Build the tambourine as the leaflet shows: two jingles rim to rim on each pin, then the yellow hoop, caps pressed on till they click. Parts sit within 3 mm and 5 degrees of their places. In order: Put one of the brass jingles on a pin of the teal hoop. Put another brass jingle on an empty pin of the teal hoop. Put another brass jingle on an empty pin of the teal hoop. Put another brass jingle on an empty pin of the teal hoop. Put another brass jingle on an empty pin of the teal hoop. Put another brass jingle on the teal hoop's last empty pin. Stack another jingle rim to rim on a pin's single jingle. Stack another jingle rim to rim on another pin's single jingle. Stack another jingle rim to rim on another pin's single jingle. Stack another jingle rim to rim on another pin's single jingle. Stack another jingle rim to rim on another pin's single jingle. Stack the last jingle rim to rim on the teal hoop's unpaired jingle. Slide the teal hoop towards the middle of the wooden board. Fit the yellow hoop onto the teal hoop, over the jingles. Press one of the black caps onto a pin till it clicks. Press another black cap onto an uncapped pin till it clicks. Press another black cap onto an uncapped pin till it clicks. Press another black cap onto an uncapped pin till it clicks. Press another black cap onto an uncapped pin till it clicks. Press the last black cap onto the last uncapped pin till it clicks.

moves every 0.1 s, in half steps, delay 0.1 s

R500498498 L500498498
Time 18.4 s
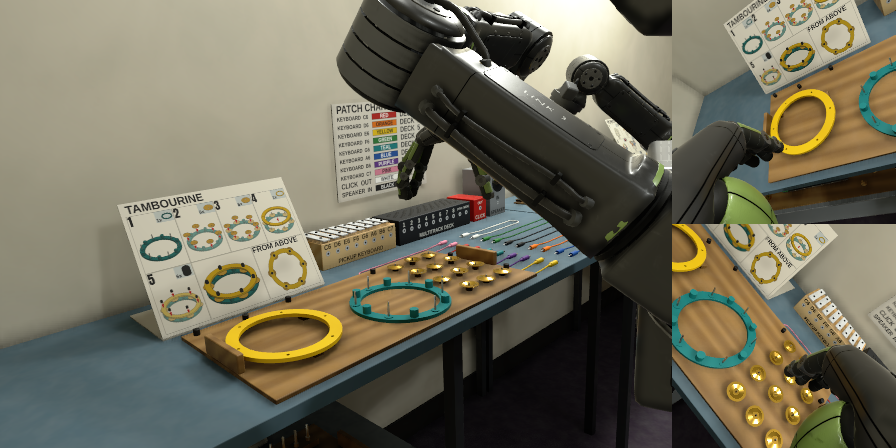C513 R593548516499600500413499550096t515488623i521606624m504606625r487607622l472604602e672549501 L539539443500600500587500450096t515512623i521394624m504394625r487393622l472396602e514494369

R500492498 L500492498
R500478498e500482500 L500478498e502482502
R499460496e500466500 L499462496e502464502
R499450496e500456500 L499452496e502454502
R500452498e500458500 L500454498e502456502
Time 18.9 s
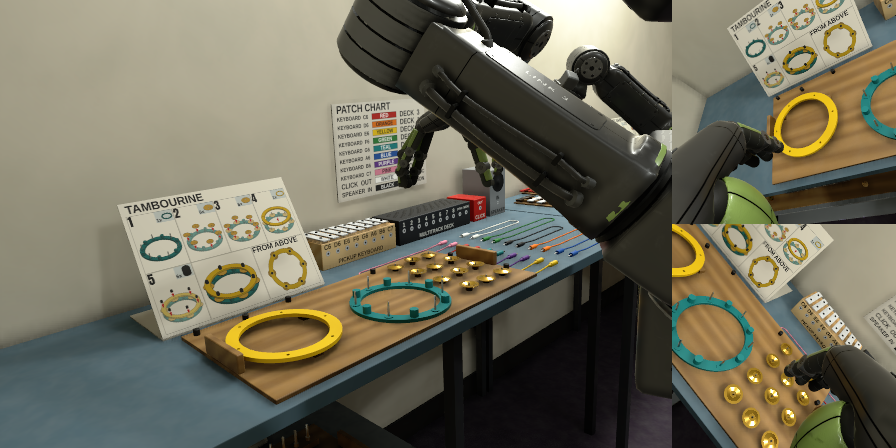C513 R593542516499600500413499550096t515488623i521606624m504606625r487607622l472604602e671545501 L539533443500600500587500450096t515512623i521394624m504394625r487393622l472396602e514490369

R500460498e502462498 L500460498e501460504
R500474498e505470495 L500474498e499468504
hold
hold
hold
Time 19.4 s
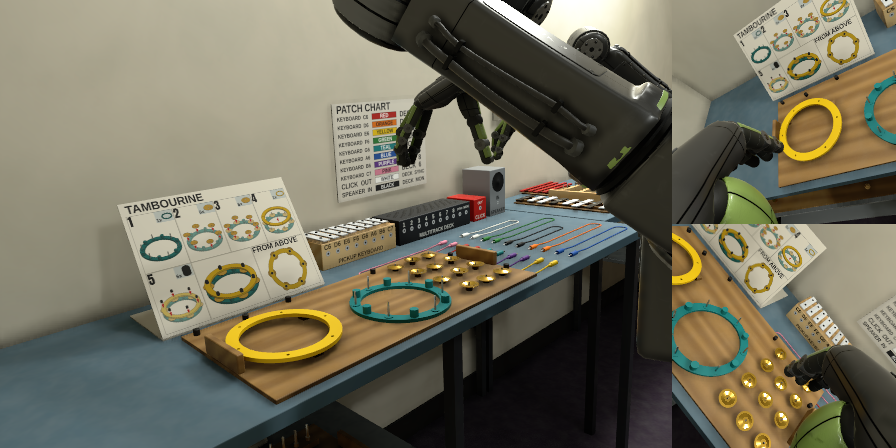C513 R593535516499600500413500550096t515488623i521606624m504606625r487607622l472604602e672536500 L538526443500600500587500450096t515512623i521394624m504394625r487393622l472396602e514481369

hold
hold
B502500497
B507500488
B515499473
B523498458
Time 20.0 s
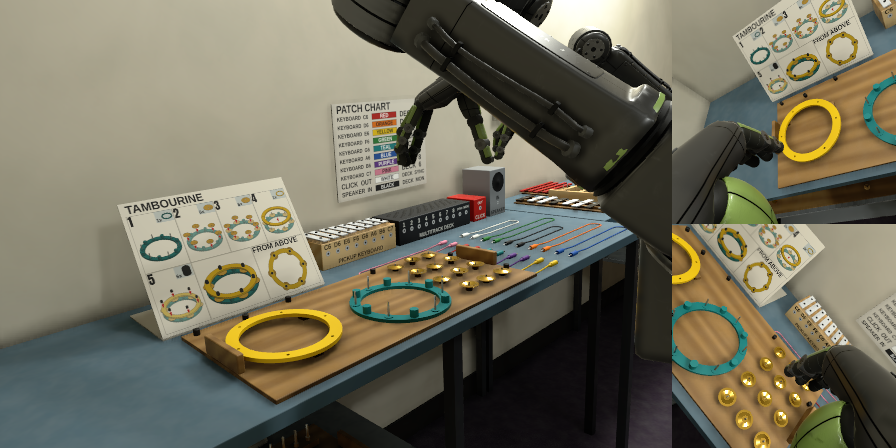C513 R595535516499600500414499551096t515488623i521606624m504606625r487607622l472604602e672536500 L539526444500600500586500449096t515512623i521394624m504394625r487393622l472396602e513481371

B530497446
B535496437
B539495430
B541495426
B541495427
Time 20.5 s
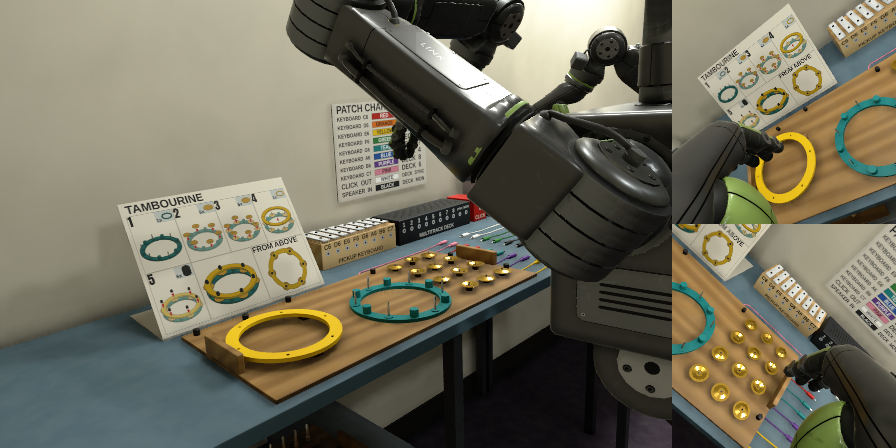C513 R609535527499600500426499568096t515488623i521606624m504606625r487607622l472604602e682536494 L539526468500600500574500432096t515512623i521394624m504394625r487393622l472396602e500481401

B538495432
B534496439
B528497449
B521498462
B513499476
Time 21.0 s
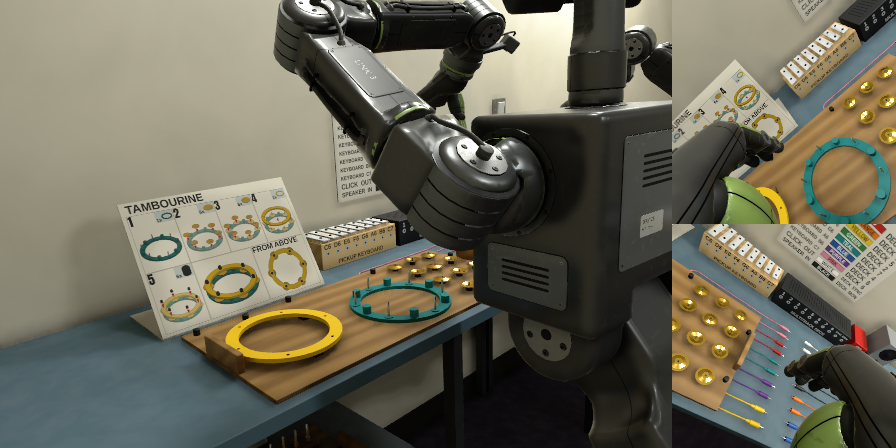C513 R628535535499600500445500583096t515488623i521606624m504606625r487607622l472604602e692536486 L547526495500600500555500417096t515512623i521394624m504394625r487393622l472396602e492481439

hold
hold
hold
hold
hold
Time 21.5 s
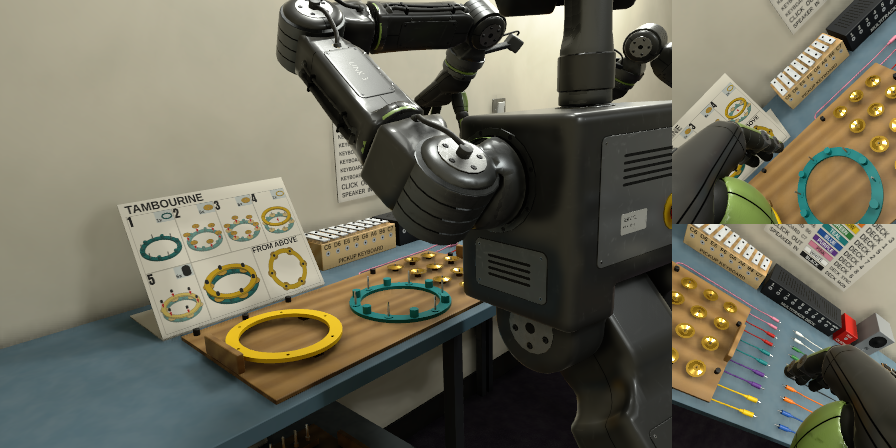C513 R632535535499600501448499586096t515488623i521606624m504606625r487607622l472604602e693536484 L549526498500600500552500414096t515512623i521394624m504394625r487393622l472396602e492481445

hold
hold
hold
hold
Rm500498500
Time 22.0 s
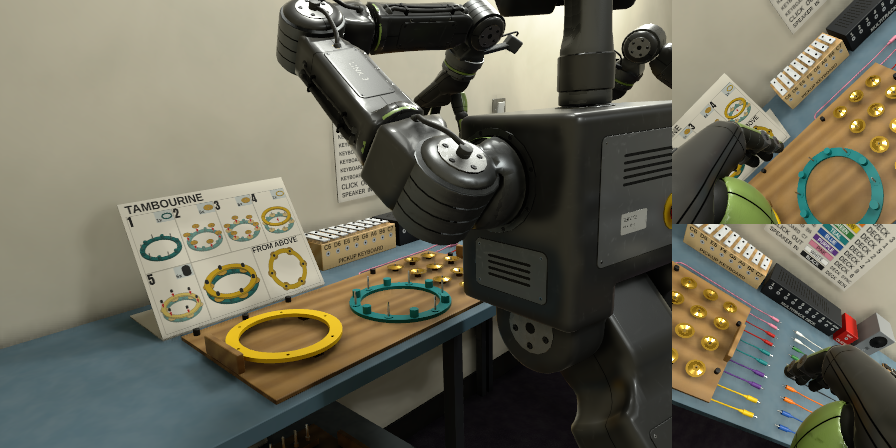C513 R632535535499600500448500586096t515488623i521606624m504606625r487607622l472604602e693536484 L549526498500600500552500414096t515512623i521394624m504394625r487393622l472396602e492481445

Ri498500500m500481499r500489501l500498501
Ri496500500m500456485r500458494l502476507
Ri495500500m502444462r502436467l506446496
Rm502457456r503447447l507438468
Ri498500500m502481467r502475452l504461454
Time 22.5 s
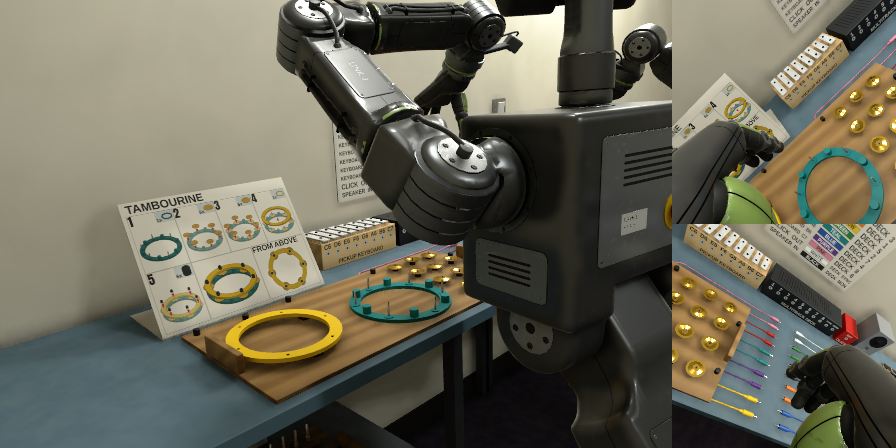C513 R632535535499600500448499586082t515488623i518606624m504563611r488565615l474579609e693536484 L549526498500600500552500414096t515512623i521394624m504394625r487393622l472396602e492481445

Rl501488464
Rm500499493l501500483
Rm500500496l501500495
Rr500500499l501499497
Rl500500498 Li501500500r500511501l500502501
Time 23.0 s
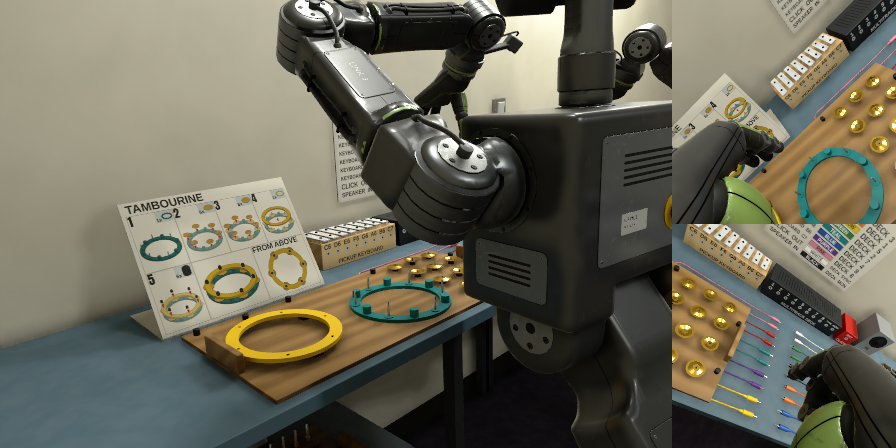C513 R632535535499600500448499586072t515488623i516605624m506544576r490540567l479539562e693536484 L549526498500600500552500414096t515512623i521394624m504394625r487393622l472396602e492481445

Li502500500m501500500r500542494l502524507
Lm502500500r502564467l506554496
Li502500500r503553447l507562468
Lr502525453l504539454
Lr501504475l502513464
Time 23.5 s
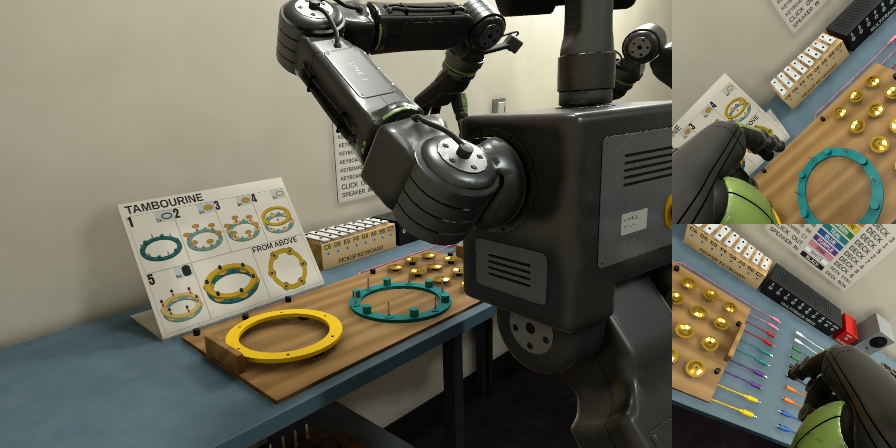C513 R632535535499600500448499586072t515488623i516605624m506544575r490540566l478539560e693536484 L549526498500600500552500414096t515512623i523394624m506394625r489456592l477448599e492481445

hold
Lr500500498
Lr500500498l501500498
R498498498
R496498499 Ll500500498
R494498499500498500500 Ll500500498
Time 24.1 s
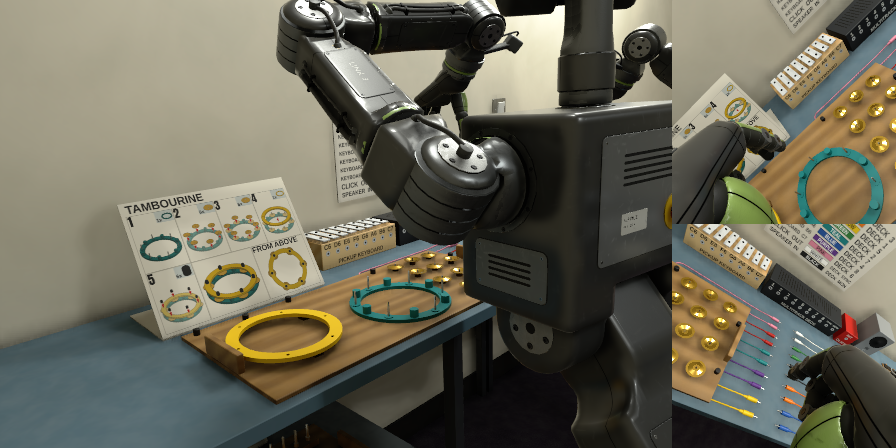C513 R632535535499600500448499586072t515488623i516605624m506544575r490540566l478539560e693536484 L549526498500600500552500414096t515512623i524395624m506394625r490460566l479461562e492481445

R493498497
R491498497500498500500
R490498500500498500500e495506509 Ll500500499
R490498500500496502500e492506511
R488498500500496502500e493504509
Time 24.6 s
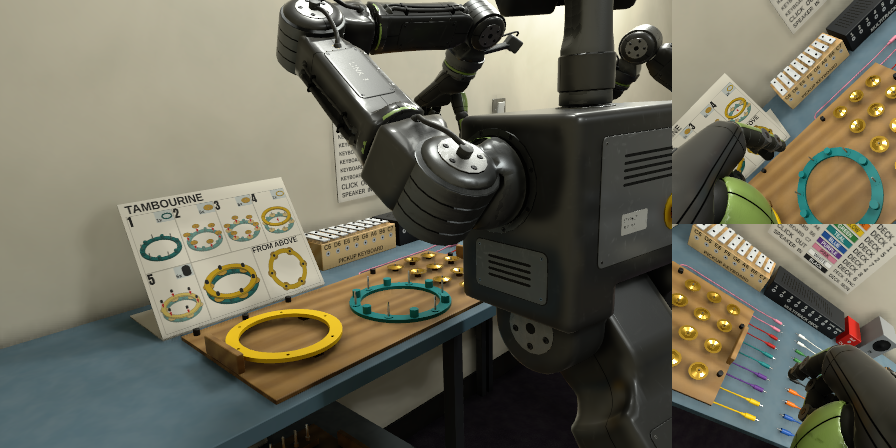C513 R630535536499600500447499585072t515488623i516605624m506544575r490540566l478539560e692536485 L549526498500600500552500414096t515512623i524395624m506394625r490460566l479461560e492481445

R486498498500496500500e495502509
R484498499500496500500e494500511
R484496499500494500500e492502513
R484496499502494500500e494502511
R484496499502494500500e495502509
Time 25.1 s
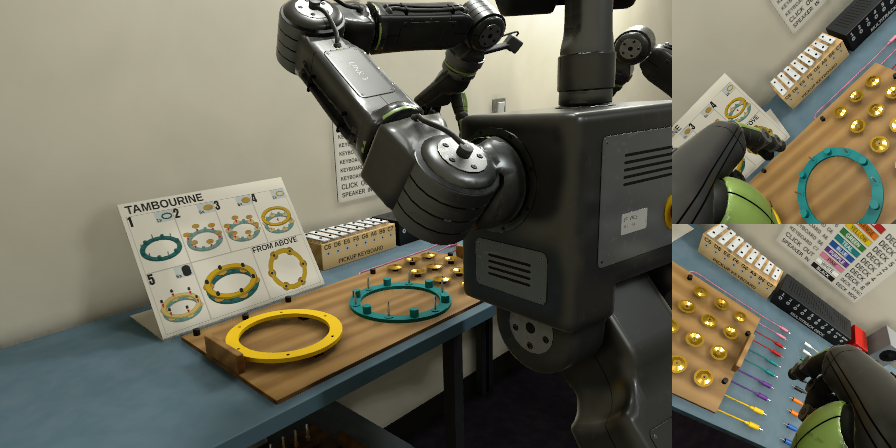C513 R626535536499600500443499582072t515488623i516605624m506544575r490540566l478539560e691537488 L549526498500600500552500414096t515512623i524395624m506394625r490460566l478461560e492481445

R483496497502494500500e492498511
R481492497502494500500e494496511
R482494499502494498500e492496513
R484492499502496498500e492496513
R484492499502496498500e494494511
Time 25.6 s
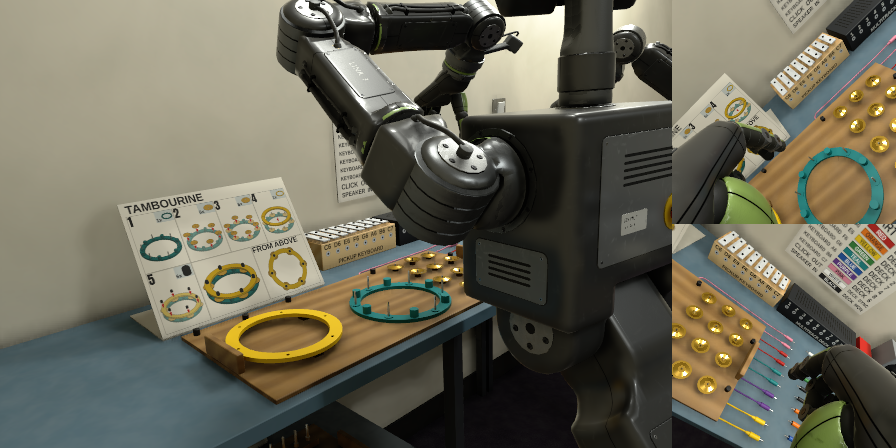C513 R622534536500600501438499579072t515488623i516605624m506544575r490540566l478539560e689536492 L549526498500600500552500414096t515512623i524395624m506394625r490460566l478461560e492481445

R483492497502496498500e495492509
R485490496504494497500e493488509
R487490496503496495500e495490509
R491492497503498495500e493490509
R493488497503498495500e499488504
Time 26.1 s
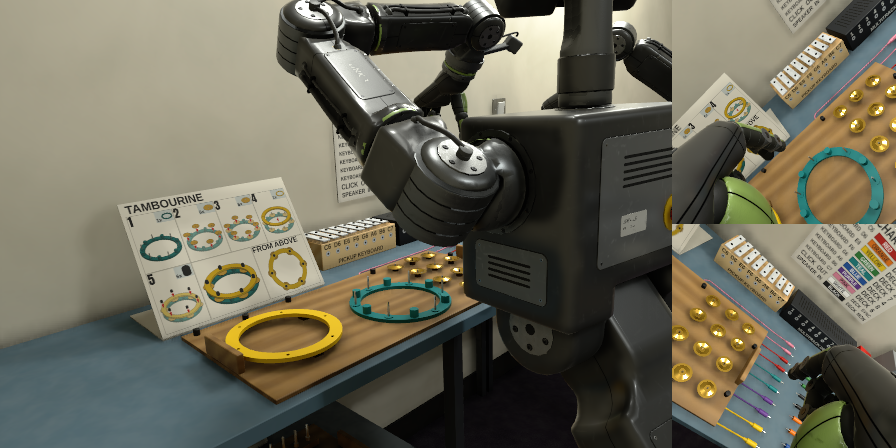C513 R619532536503600504436499577072t515488623i516605624m506544575r490540566l478539560e687532494 L549526498500600500552500414096t515512623i524395624m506394625r490460566l478461560e492481445

R493490497501498496500e498488502 Le502498502
R495490497503498495500e498488500
R498490498503500495500e502490498
R502490498503502495500e502490498
R504488497503502495500
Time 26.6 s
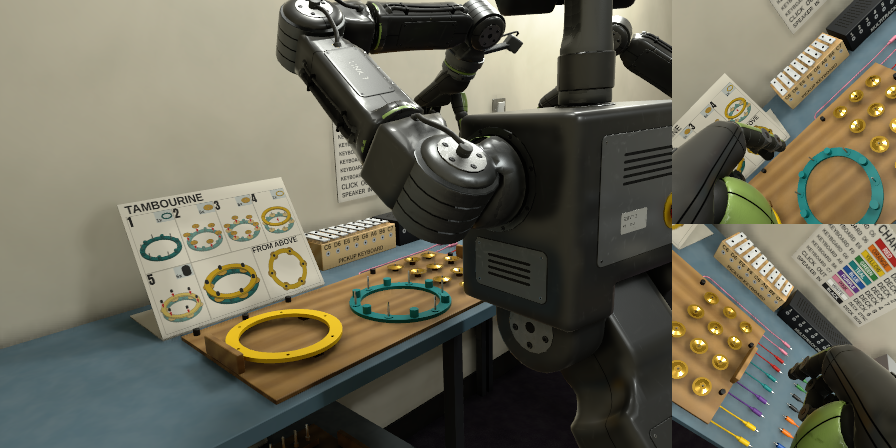C513 R618530536508600506435500576072t515488623i516605624m506544575r490540566l478539560e687528495 L549526498500600500552500414096t515512623i524395624m506394625r490460566l478461560e492481445

R506492497503502495500
R508492497502504498500e500500498
R510492496502504498500e500506500
R512492496502504498500e510490484 Le502500502
R514494498502504498500e511486482
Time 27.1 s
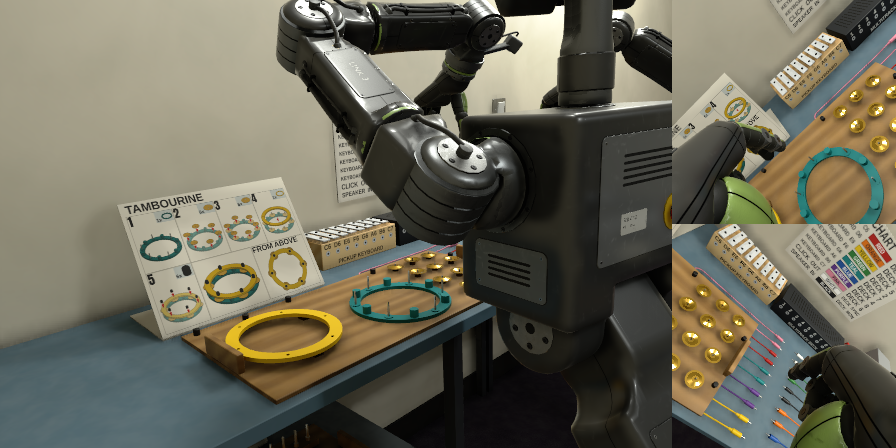C513 R621529536511599508437501578072t515488623i516605624m506544575r490540566l478539560e688526494 L549526498500600500552500414096t515512623i524395624m506394625r490460566l478461560e492481445

R520496497502506500500e515490477
R524496498500508500500e517498477
R524496498500510502500e515500479
R520498497500508502500e515500479
R515502495498506500500e512504484
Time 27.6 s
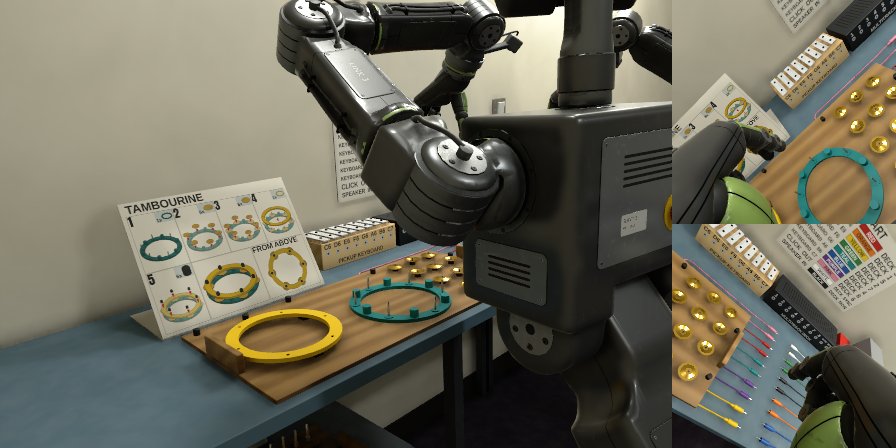C513 R625529537511599508442500581072t515488623i516605624m506544575r490540566l478539560e690525490 L549526498500600500552500414096t515512623i524395624m506394625r490460566l478461560e492481445

R514502498498504502500e510506486
R514502498498504502500e510510488
R513502496498504502500e510510486
R512504496499506504500e510510488
R510506496499504504500e508512489
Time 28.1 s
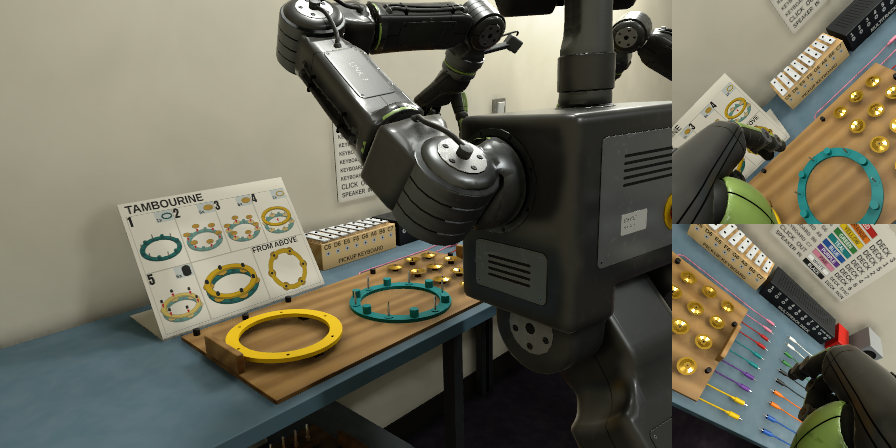C513 R629530536509599505445500584072t515488623i516605624m506544575r490540566l478539560e692526486 L549526498500600500552500414096t515512623i524395624m506394625r490460566l478461560e492481445

R508506497499502504500e507512491
R508506497497502505500e505512493
R506506497e503514493 Le504500501
R504506497499502504500e501512494
R504504497499502504500e501514496 Le504500501
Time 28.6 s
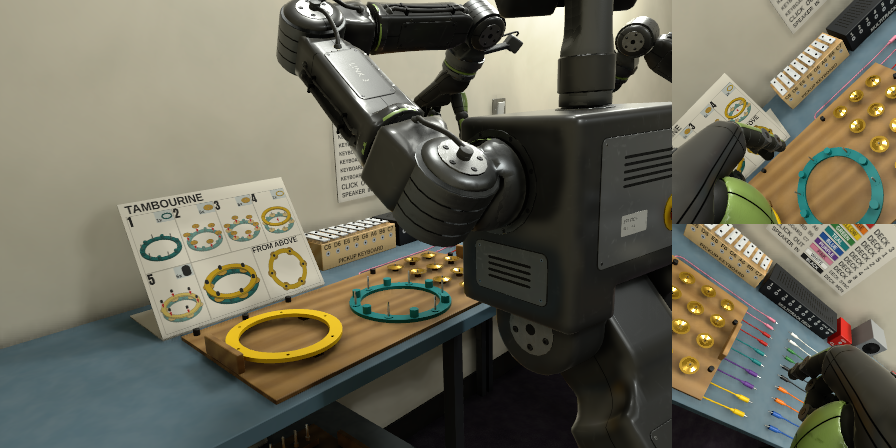C513 R632533536505600503447500585072t515488623i516605624m506544575r490540566l478539560e693530484 L549526498500600500552500414096t515512623i524395624m506394625r490460566l478461560e492481445

R504504497499502504500e499514496
R502504498498502502500e499510496
R500506498498500502500e501512496
R498504498498500502500e500508498
R500502498498500502500e500508498
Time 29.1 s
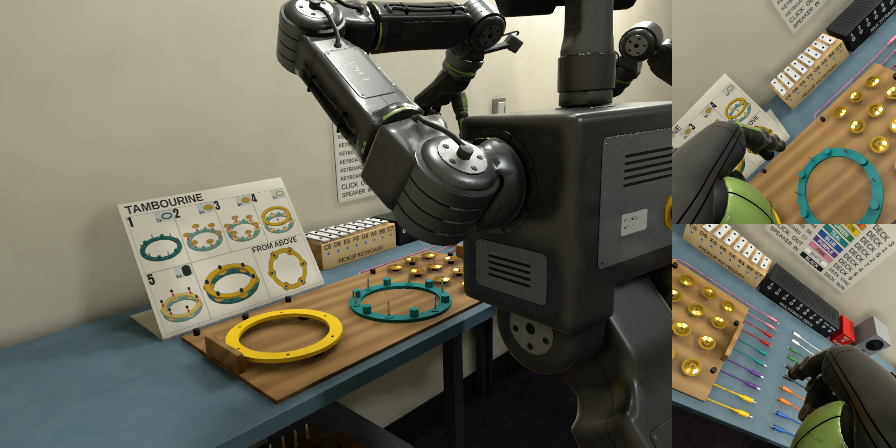C513 R632535536501600501448500585072t515488623i516605624m506544575r490540566l478539560e693533484 L549526498500600500552500414096t515512623i524395624m506394625r490460566l478461560e492481445

R500500498498500502500e502510498
hold
R497500496
hold
hold
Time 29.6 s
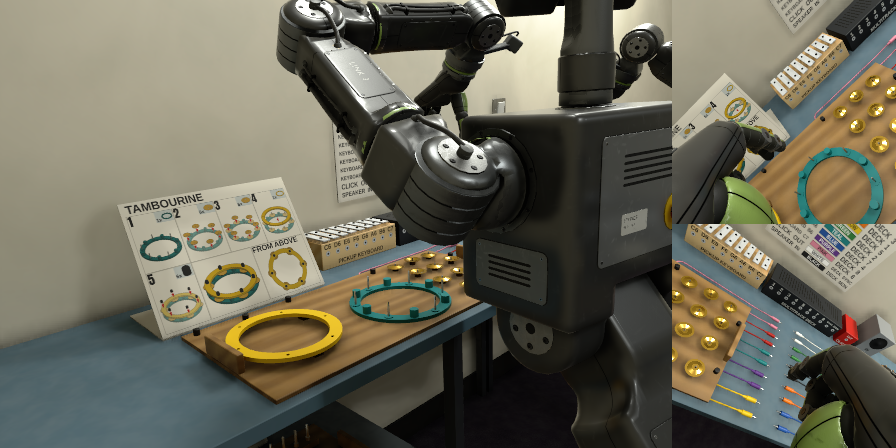C513 R632535536500600500448500585072t515488623i516605624m506544575r490540566l478539560e693535484 L549526498500600500552500414096t515512623i524395624m506394625r490460566l478461560e492481445

R500498498500500502500
hold
R491504497500498500500t500508501i499493501 L489504494t500492501i500511501m500508500
R471524497500490500500t500512501i499489501 L461522482t500488501i500515501m500512500
R452542494500482500500t500512501i500488501 L432538471t500488501i500514500m500512500
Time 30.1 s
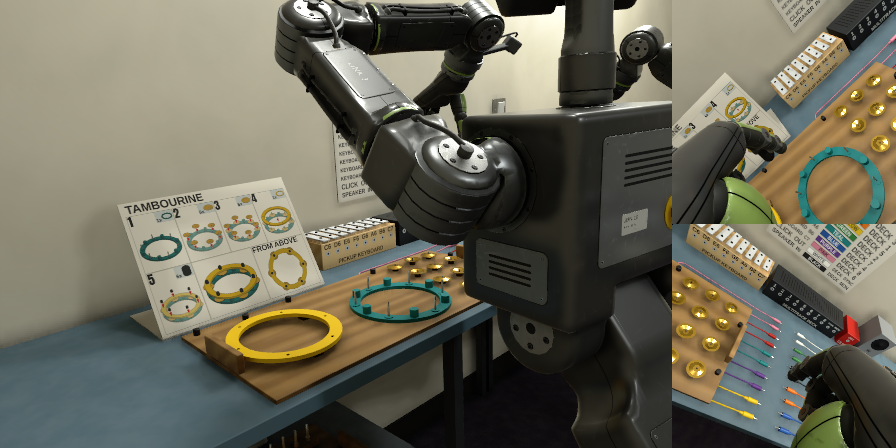C513 R631537536499600500447499585066t515492624i515601625m506544575r490540566l478539560e693535483 L547527498500600500552500414094t515508624i524401626m506398625r490460566l478461560e491481445

R442552493500478500500t500511498i500487493 L417548463t500488500i500511500m500512500
R438554494502476500500t500511492i500487487 L413552462t500487500i500512500m500512500
R438556494502474500500t501514484i501487483 L413554462t500487500i500513500m500512500
R440556494500476500500t500510485i500496493 L413552462t500488500i500512500m500512500
R440558494500476500500t500504491i501497494 L413550462t500489500i500505500m500511500e434542432
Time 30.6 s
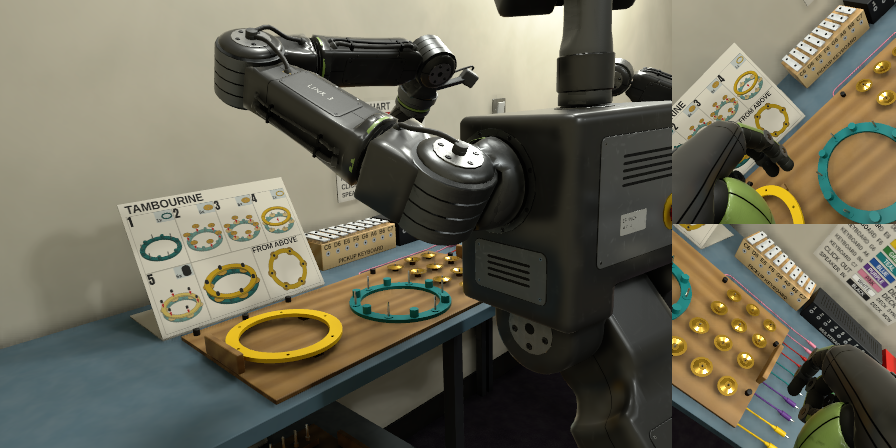C513 R615551535500600500430500571034t516513614i516579611m506544575r490540566l478539560e693534484 L525541488500600500552500414054t515489624i524422625m506417625r490460566l478461560e471491434

R438558494500476502500t499502496i500499498 L413552462t500497500i500504500m500505500
R438558492500476502500 L413552462t500498500m500504500
R438556492500476500500t500501499 L412552460t500501500i500501500m500501500
R438556492500474500500 L410552460t500491499i499504499m500505499r500499499l501500499
R438558494500474502500 L410554460t500499500i500501500m500501500r500499500l501500500
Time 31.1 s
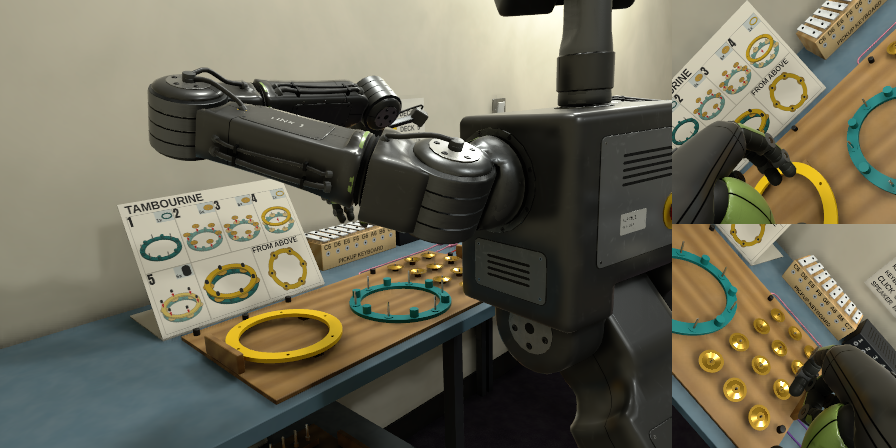C513 R599567533500600500416500554030t515516607i516578608m506544575r490540566l478539560e689530492 L502556478500600500552500414041t515482624i524427625m506426625r490460566l478461560e454505413

R438558494502476502500 L413554462t500491499i500504500m500505499r500499499l500500499e479552396
R438558494502476500500e457488548 L412554460t500502500i500498500m501499500r500500501l500500501
R440556494500476500500 L413552462i500498500
R440554494500476502500 L419554463
R442560493500476502500 L436558470
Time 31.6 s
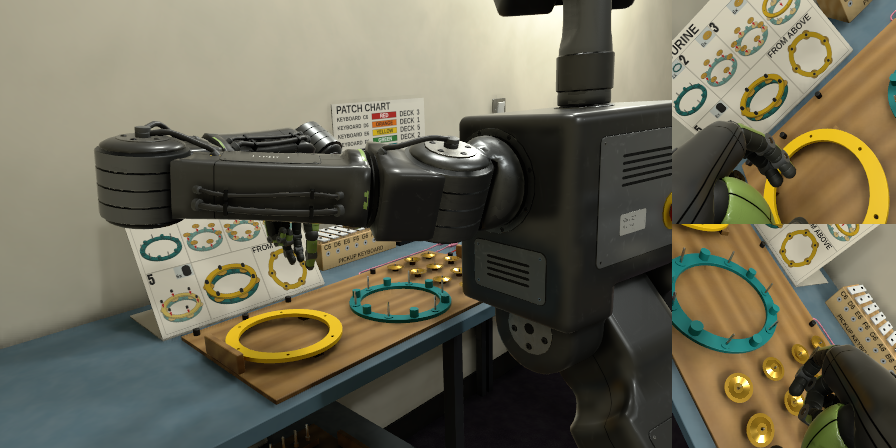C513 R582584532500600500405500532030t516516607i516578608m506544575r490540566l478539560e679527505 L478571468501600500552500414036t515479624i523428625m507428625r490460566l479461560e449520385

R444560495500476502500 L458550480
R449560496500476500500 L482528491
R457560495502478500500
R469558495502480502500e458512529
R481548497500484502500 L502496498
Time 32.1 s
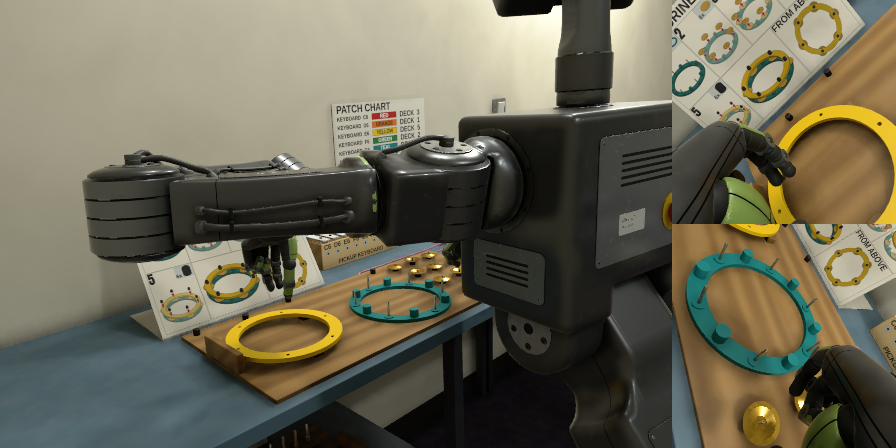C513 R568600531500600500401500511030t516516607i516578608m506544575r490540566l478539560e664529517 L471580465501600500552500414038t515479624i524427625m507427625r490460566l479461560e450526374

R494522499
R500504498
hold
hold
hold
hold
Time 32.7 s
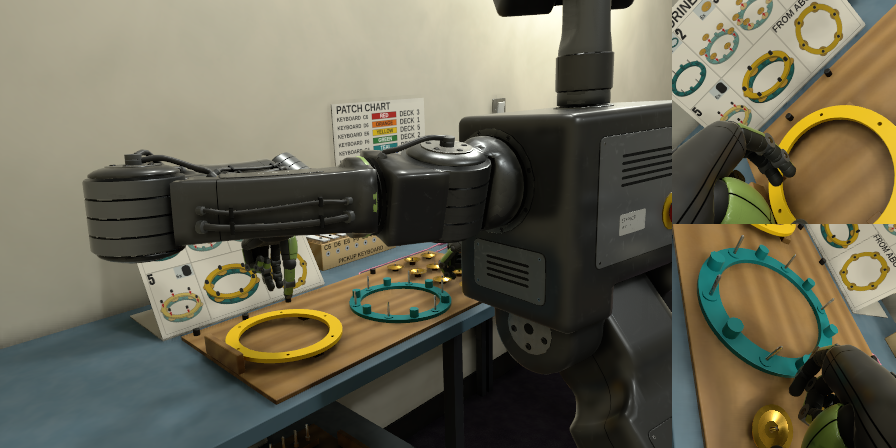C513 R566605531500600500400500506030t516516607i516578608m506544575r490540566l478539560e660531520 L471579464500600500552500414038t515479624i524427625m507427625r490460566l479461560e450526374

R502496498
L502496500
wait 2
R502498500
hold
R504508499
R506524501
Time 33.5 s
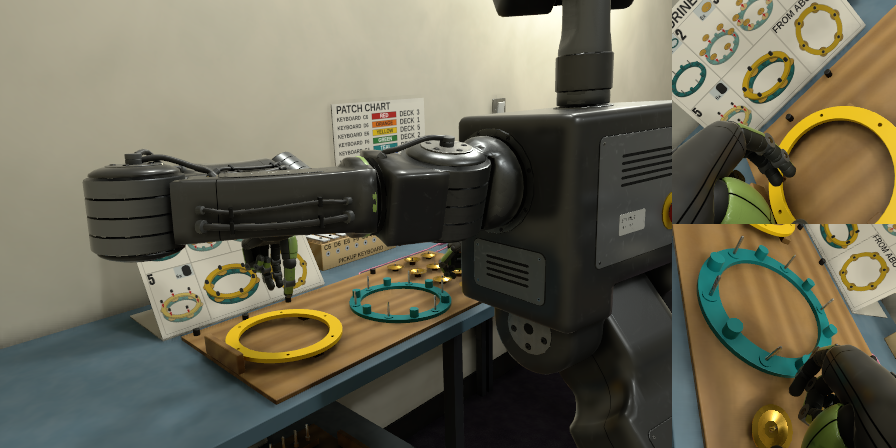C513 R566605531500600500400500506030t516516607i516578608m506544575r490540566l478539560e660531520 L471579465500600500552500414038t515479624i524427625m507427625r490460566l479461560e450526374

R504522501
R502510500
hold
R502498498
hold
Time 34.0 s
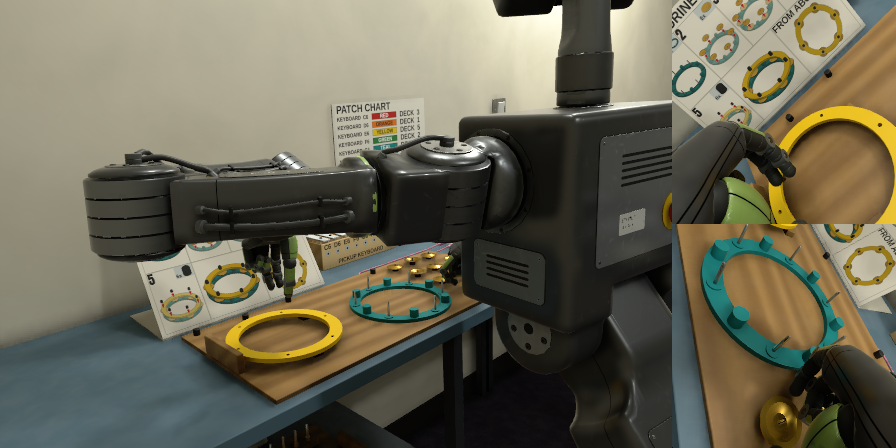C513 R567609531500600500400500506030t516516607i516578608m506544575r490540566l478539560e660532520 L471579465500600500552500414038t515479624i524427625m507427625r490460566l479461560e450526374

hold
R504500499t501506500i501495500
Rt502509499
R504500499t501505499i501495500
Rt500501500
Rt499499499i500497498m500500499r500501499
Rt499501499i500495498m500500497r500501498l501501498
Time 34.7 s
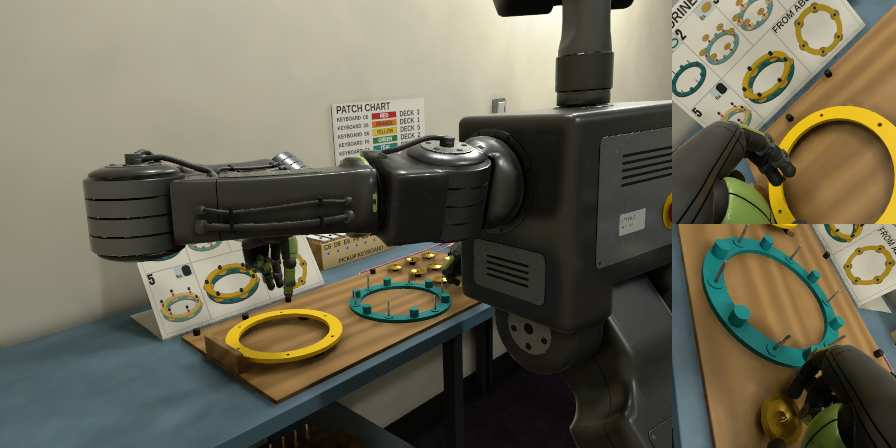C513 R568609532500600500400500506023t517521607i517574608m506544575r490540566l478539560e660532520 L471579465500600500552500414038t515479624i524427625m507427625r490460566l479461560e450526374

Rt500502499r500500497
Rt501504499i501495499m500500497r500500497l501500497
Rt501505499i501494499m500500497r500500497l500500498 L502498498
Rt500506498i501493498m500500497r500500497l500500498
R502494498i501492498m500500497r500500497l501500498
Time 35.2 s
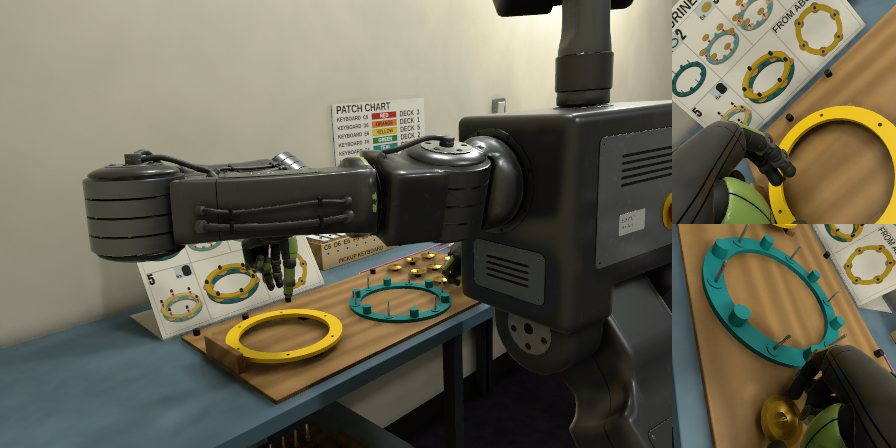C513 R568609532500600500400500506024t517520606i517573608m506544571r490540563l479539557e660533520 L471579465500600500552500414038t515479624i524427625m507427625r490460566l479461560e450526374

R502490498t500507499m500500497l501501498
R502486498m500500497r500501497l501501498
R499478496
R492458489500502500500t500504499i501495498m501500497l500500498
R482442477500506500500m500500499r500501499l500500499
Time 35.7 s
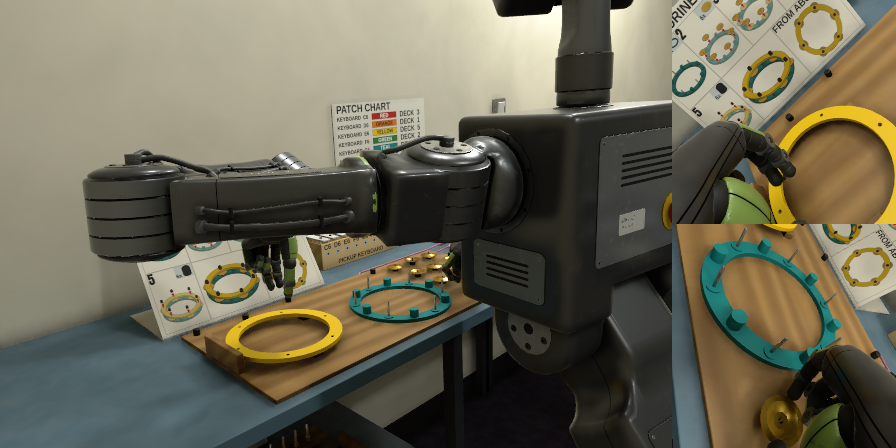C513 R568607531500600500400500506023t516520607i516573608m506544566r490541559l479541554e661532519 L471579465500600500552500414038t515479624i524427625m507427625r490460566l479461560e450526374

R464450455500510500500
R449470437500510500500m500500502r500501501l500500501e461488521
R442486428500510500500e446496527
R441494425500512500500e436506529 Le500504502
R441496425500512502500
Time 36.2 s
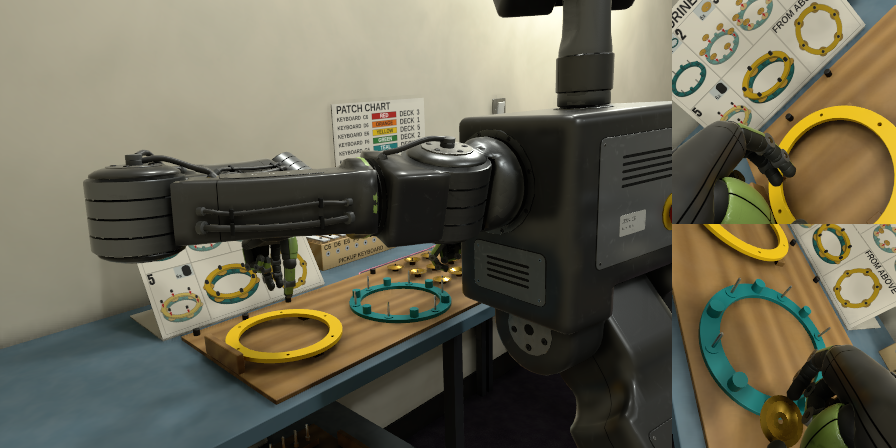C513 R557597519500600500401500514024t516520607i517573608m506544566r490542559l478541553e654529523 L471579465500600500552500414038t515479624i524427625m507427625r490460566l479461560e450527374

R443498426500510502500
R453508437500508502500
R464512451500508502500
R479508473
hold
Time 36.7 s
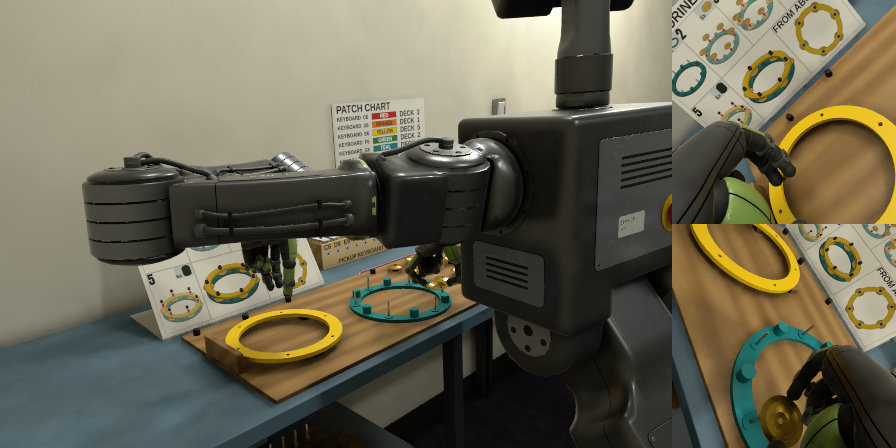C513 R543599502499600500403499522024t516520607i517573608m506544567r490542559l478541554e635534528 L471579465500600500552500414038t515479624i524427625m507427625r490460566l479461560e450527374

hold
hold
hold
hold
R504500499
hold
